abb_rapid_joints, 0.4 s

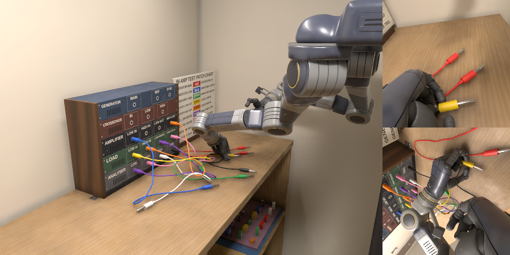R joints 81 48 -85 96 112 -70 99, 453 -147 1031, 17 95 27, 17 24 -95, 12, tips 17 28 107, 17 66 108, 7 44 74, -10 41 66, -21 39 59. L joints -46 57 76 44 -11 -78 -60, 502 -128 817, -38 -22 -90, -50 87 0, 11, tips 18 -28 107, 18 -65 107, 7 -43 74, -10 -40 66, -21 -39 59. Torso joints 612. Base. Camera -133 907 1311, 61 -74 -28, -78 -63 -1
T_ROB_R: MoveAbsJ [81.3,47.6,-85.0,96.2,112.1,-70.2,99.3], vmax, fine, tool0;
T_ROB_R: g_MoveTo 12.1;
T_ROB_R: Set_thumb [17.2,27.7,106.6];
T_ROB_R: Set_index [17.3,66.0,108.0];
T_ROB_R: Set_middle [6.5,43.6,73.8];
T_ROB_R: Set_ring [-10.0,40.6,66.0];
T_ROB_R: Set_little [-21.0,39.0,59.4];
T_ROB_L: MoveAbsJ [-45.9,56.7,75.9,43.6,-11.5,-77.8,-60.3], vmax, fine, tool0;
T_ROB_L: g_MoveTo 10.8;
T_ROB_L: Set_thumb [17.7,-28.4,106.7];
T_ROB_L: Set_index [17.5,-65.3,107.1];
T_ROB_L: Set_middle [6.6,-43.2,74.4];
T_ROB_L: Set_ring [-9.6,-40.2,66.0];
T_ROB_L: Set_little [-21.3,-39.0,59.5];
Set_torso [612.2];
Set_base [0.0,0.0,0.0];

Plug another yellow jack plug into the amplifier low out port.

T_ROB_R: MoveAbsJ [81.2,47.6,-84.9,96.0,112.1,-70.2,99.2], vmax, fine, tool0;
T_ROB_R: g_MoveTo 12.6;
T_ROB_R: Set_thumb [17.2,27.3,106.1];
T_ROB_R: Set_index [17.2,65.9,107.9];
T_ROB_R: Set_middle [6.5,43.6,73.3];
T_ROB_R: Set_ring [-10.0,40.7,66.0];
T_ROB_R: Set_little [-20.7,38.9,59.4];
T_ROB_L: MoveAbsJ [-45.5,56.7,75.8,42.8,-11.6,-77.3,-60.4], vmax, fine, tool0;
T_ROB_L: g_MoveTo 7.5;
T_ROB_L: Set_thumb [16.9,-32.4,106.6];
T_ROB_L: Set_index [17.6,-62.0,107.9];
T_ROB_L: Set_middle [6.6,-43.3,74.5];
T_ROB_L: Set_ring [-9.7,-40.4,66.0];
T_ROB_L: Set_little [-20.9,-39.0,59.2];
Set_base [0.0,0.1,0.0];
